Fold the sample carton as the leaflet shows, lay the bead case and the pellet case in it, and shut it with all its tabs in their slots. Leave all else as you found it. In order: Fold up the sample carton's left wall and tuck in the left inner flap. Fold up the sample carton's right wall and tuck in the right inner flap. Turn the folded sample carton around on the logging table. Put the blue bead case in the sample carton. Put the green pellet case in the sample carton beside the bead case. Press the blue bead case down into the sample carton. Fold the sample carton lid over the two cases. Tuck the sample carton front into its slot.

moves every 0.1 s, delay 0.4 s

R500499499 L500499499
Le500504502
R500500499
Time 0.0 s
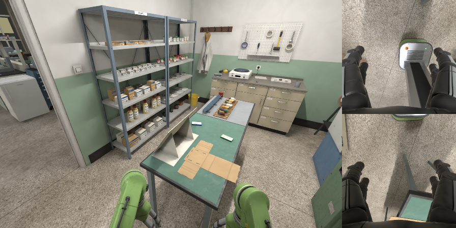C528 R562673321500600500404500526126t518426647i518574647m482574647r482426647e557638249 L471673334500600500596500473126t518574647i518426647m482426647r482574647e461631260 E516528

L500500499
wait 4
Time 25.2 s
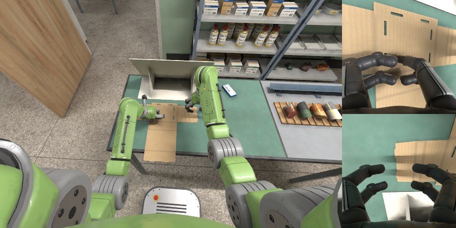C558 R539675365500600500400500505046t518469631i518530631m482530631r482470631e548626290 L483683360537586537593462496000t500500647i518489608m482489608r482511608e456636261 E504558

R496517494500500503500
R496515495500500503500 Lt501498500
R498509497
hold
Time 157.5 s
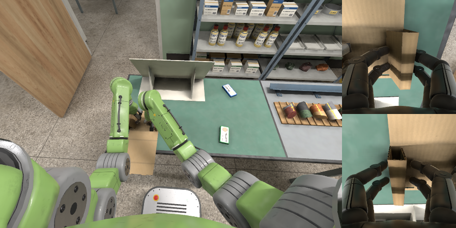C558 R483682350501599517400500504042t518471647i518529647m482529647r482471647e528635279 L449680354496600499400496506034t518525647i518475646m482475646r482525647e455636280 E504558

L502499500501500501500i500504499m500502499r500493498
L503499499t500496499i500502500m500501500
L504499499500500501500m500501500
Ri500506502 L504499499500500501500
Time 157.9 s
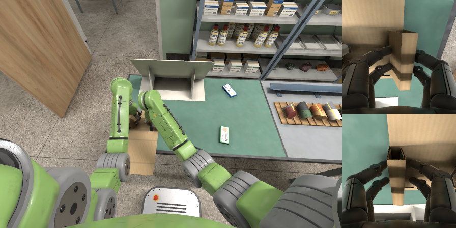C558 R483682350501599517400500504041t518471647i518528647m482529647r482471647e528635279 L449680353496600499400496506025t518522646i518481645m482481645r482522646e455637279 E504558

Li500502499r500493498
Ri500507502 L503500499
hold
hold
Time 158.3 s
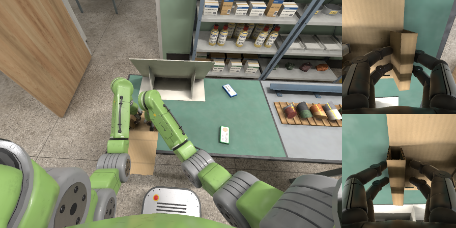C558 R483682350501599517400500504041t518471647i518528646m482529647r482471647e528635279 L450680353494600499400495506025t518522646i518481645m482481645r482522646e455637279 E504558

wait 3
Ri500507503 L502500499t500494498i500503499m500503499r500491497
L501500499500500499500t500493498i500504499m500504499r500490497
L501501500
L501501500500500499500i500505499r500490497
L501501499500500499500i500504499m500503499
L501502500500500498500t500496498i500503499m500502499r500493498
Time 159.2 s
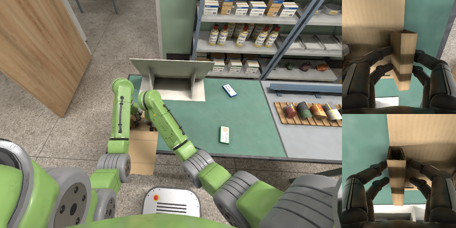C558 R483682350501599517400500504042t518471647i518529646m482529647r482471647e528635279 L450680353494600499400494505024t518522646i518482645m482482645r482522646e455637279 E504558

Lt500498499i500501500m500499500r500496499
L501501499t500499500i500499500r500498500
L501501499500500499500m500498501
Lm500500501r500497499
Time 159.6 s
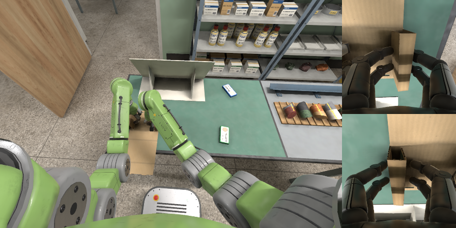C558 R483682350501599517400500504042t518471647i518529646m482529647r482471647e528635279 L449681353496600499400496505021t518519645i518483645m482483645r482519645e455637279 E504558

L501501500500500499500t500497499i500502500m500503499r500495499
Lt500497500i500503500r500496500
Lt500498500i500502500m500502500r500497500
Lt500499500i500501500m500500501r500498500
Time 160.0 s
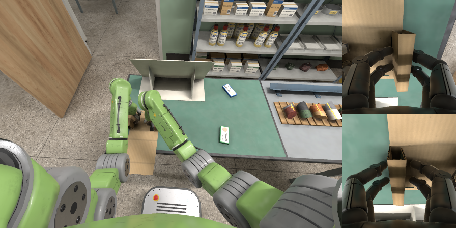C558 R483682351501599517400500504042t518471647i518529647m482529647r482471647e528635279 L449681353498600499400498505022t518520645i518482645m482481645r482519645e454637279 E504558

Lt500500501i500499500m500498501r500499500
Lr500500501
Lt500501500m500498500r500501500
Li500498501m500498500
Lt500499500i500500501m500501500r500499500
L500498500t500499500i500501500m500501500r500499500
L499497500500500499500t500500501i500500499m500501500r500500501
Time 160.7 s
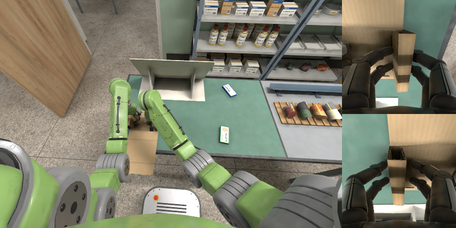C558 R483682350501599517400500504042t518471647i518529647m482529647r482471647e528635279 L449681353498600499400498505023t518520646i518482645m482480646r482520646e454637279 E504558

L498495500500500498500t500501500i500499499m500499500r500501500
L498492499499500498500t500503500i500497500m500497500r500503500
L499490499499500498500t500503500i500497500m500496500r500503500
L500490500500500498500t500506500i500493501m500493500r500506500
Ri500507502 L502491500500500498500t500506500r500506500
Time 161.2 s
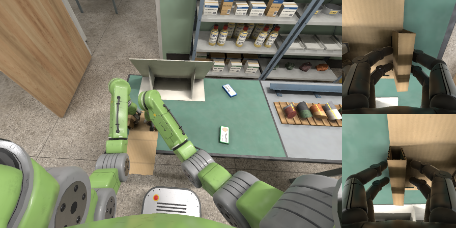C558 R483682350501599517400500504042t518471647i518529647m482529647r482471647e528635279 L448681354499600499400500505023t518520647i518482645m482481646r482520647e454636279 E504558

L505494499500500497500i500494501m500495501
L507496499t500502500
L507498499
L508499500
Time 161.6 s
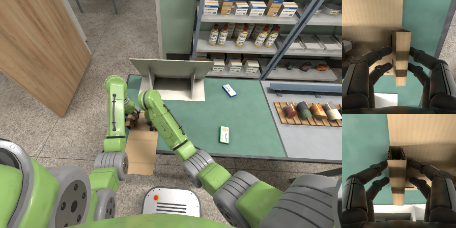C558 R483682350501599517400500504042t518471647i518529647m482529647r482471647e528635279 L448677354503600499400503505032t518525647i518477646m482476646r482524647e453634280 E504558

L509500500
L510500499t500496499r500496499
Ri500508503 L509500499t500496499i500501500m500502499r500496499
L508501499t500492498i500507499m500508498r500490498
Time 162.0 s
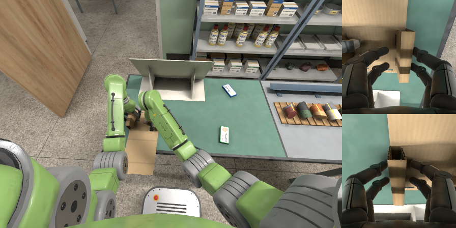C558 R483682350501599517400500504042t518471647i518529646m482529647r482471647e528635279 L450675353505600499400505505042t518531647i518473646m482472647r482531647e454634280 E504558

Lt500487497i500512497m500513496r500484496
L505501499t500482496i500518495m500518495r500477494
Ri500512504 Li500514495
Ri500515504 L505500499t500488498i500506499m500506499r500485497
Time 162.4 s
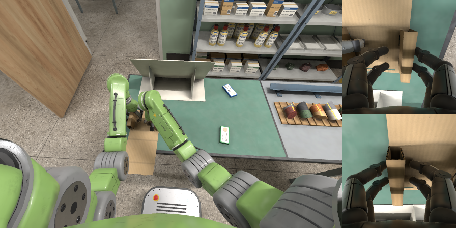C558 R483682350501599517400500504040t518471647i518527646m482529647r482471647e528635279 L453675353504600499400504505045t518533647i518473646m482473647r482533647e455634280 E504558

Ri500516504 Lt500494499i500497502m500497502r500493499
Ri500518504 Lt500497499i500496502r500496499
Ri500519504r500501499 L502500499t500499500i500499500m500499500r500498500
Ri500520504 L499500499t500499499i500502498m500502498r500499499
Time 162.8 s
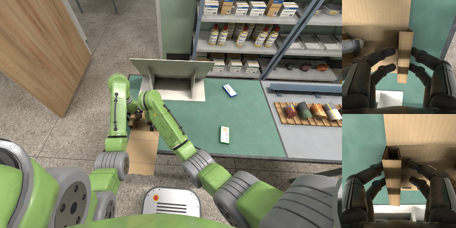C558 R483682350501599517400501504037t518471647i518524646m482529647r482471647e528635279 L453675353504600499400504505020t518525646i518489642m482489642r482524645e455634280 E504558

Ri500520503 L497500500t500500499i500502498m500501498r500500499
Ri500521503 L495499500t500501499i500500499m500499499r500501499
Ri500521503 L495499500t500502500i500498500m500498500r500502500
Ri500521503 L496499499t500506500i500493501m500493501r500506500
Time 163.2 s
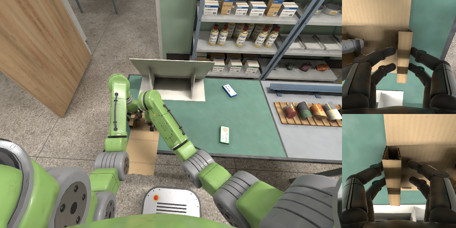C558 R483682350501599517400501504038t518471647i518524646m482529647r482471647e528635279 L453675353505600499400505505024t518526646i518486643m482487644r482525646e454634280 E504558

L497500500t500511501i500479503m500479503r500511501
Ri500521503 Lt500511501i500473503m500473503r500511501
Lt500506501i500481503m500481503
Ri500522503 Li500492501m500492501
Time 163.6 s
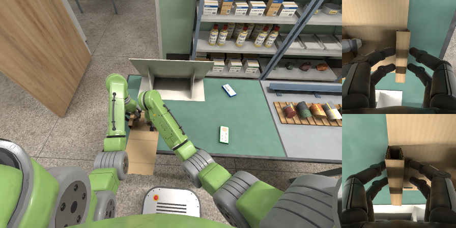C558 R483682350501599517400500504040t518471647i518527646m482529647r482472646e527635279 L451675353505600499400505505026t518527646i518486643m482485643r482526645e453634280 E504558

hold
Ri500523503 Lm500501500
hold
hold
